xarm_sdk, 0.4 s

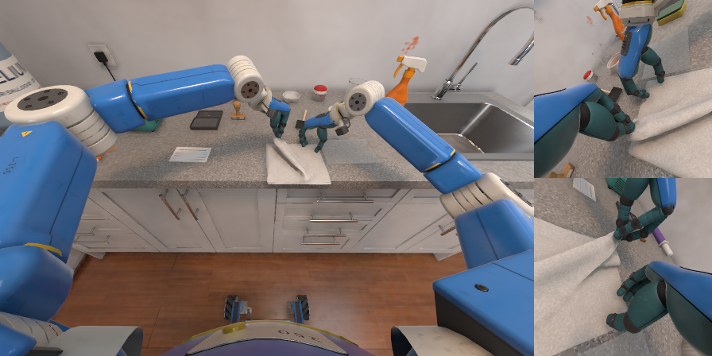R 629 -155 927, 0 0 -100, 68 74 0, 35, tips 15 22 124, 21 71 125, 4 72 125. L 626 -39 979, 2 -3 -100, -73 68 -3, 0, tips 13 -45 123, 21 -44 123, 4 -51 127. Base. Head 0 49. Camera 132 -1 1324, 66 0 -75, 0 -100 0
right.set_servo_cartesian([628.7, -154.9, 926.5, -179.8, 0.1, 137.4])
right.set_gripper_position(307)
right.move_thumb(15.2, 22.0, 124.5)
right.move_index(21.0, 71.4, 125.2)
right.move_middle(4.2, 71.8, 124.9)
left.set_servo_cartesian([626.2, -38.6, 978.9, -178.1, -0.3, -133.2])
left.set_gripper_position(0)
left.move_thumb(12.6, -45.4, 123.3)
left.move_index(21.5, -43.7, 123.3)
left.move_middle(4.4, -50.9, 127.3)
base.move(0.0, 0.0, 0.0)
head.move(0.0, 48.7)

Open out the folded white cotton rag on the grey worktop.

right.set_servo_cartesian([627.8, -154.5, 927.9, -179.8, 0.1, 137.4])
right.set_gripper_position(304)
right.move_thumb(15.2, 22.5, 123.9)
right.move_index(21.0, 71.6, 125.2)
right.move_middle(4.1, 71.0, 124.9)
left.set_servo_cartesian([626.5, -39.2, 979.9, -178.1, -0.3, -133.3])
left.move_thumb(18.8, -71.7, 109.9)
left.move_index(18.7, -29.2, 115.8)
left.move_middle(4.7, -36.6, 119.6)
base.move(0.0, 0.1, 0.0)
